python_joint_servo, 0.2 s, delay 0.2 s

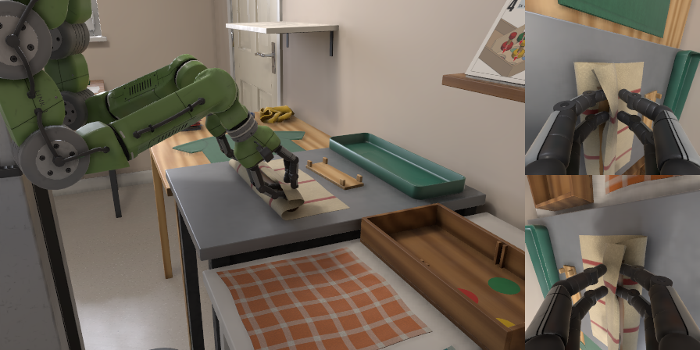R joints -18 -42 39 110 145 90 -11, 423 -124 52, 54 2 -84, -84 -4 -54, 14, tips 18 -15 146, 18 15 146, -18 12 145, -18 -15 146. L joints -24 -30 18 123 136 98 -5, 415 115 55, 55 3 -83, 83 4 55, 11, tips 18 15 147, 18 -12 145, -18 -12 145, -18 15 146. Torso joints 758. Base. Camera 106 -950 414, 29 89 -36, 95 -32 -2
right.servo_j([-0.320, -0.729, 0.676, 1.919, 2.526, 1.565, -0.188])
right.gripper.move(0.014)
right.move_thumb(0.018, -0.015, 0.146)
right.move_index(0.018, 0.015, 0.146)
right.move_middle(-0.018, 0.012, 0.145)
right.move_ring(-0.018, -0.015, 0.146)
left.servo_j([-0.426, -0.517, 0.317, 2.147, 2.365, 1.703, -0.079])
left.gripper.move(0.011)
left.move_thumb(0.018, 0.015, 0.147)
left.move_index(0.018, -0.012, 0.145)
left.move_middle(-0.018, -0.012, 0.145)
left.move_ring(-0.018, 0.015, 0.146)
torso.move(0.758)
base.move(0.000, 0.000, 0.000)

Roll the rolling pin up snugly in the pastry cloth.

right.servo_j([-0.333, -0.696, 0.510, 1.931, 2.578, 1.090, 0.063])
right.gripper.move(0.015)
right.move_thumb(0.018, -0.015, 0.147)
right.move_index(0.018, 0.015, 0.147)
right.move_middle(-0.018, 0.015, 0.147)
right.move_ring(-0.018, -0.015, 0.147)
left.servo_j([-0.460, -0.513, 0.186, 2.124, 2.361, 1.230, 0.236])
left.gripper.move(0.016)
left.move_thumb(0.018, 0.016, 0.146)
left.move_index(0.018, -0.017, 0.147)
left.move_middle(-0.018, -0.017, 0.147)
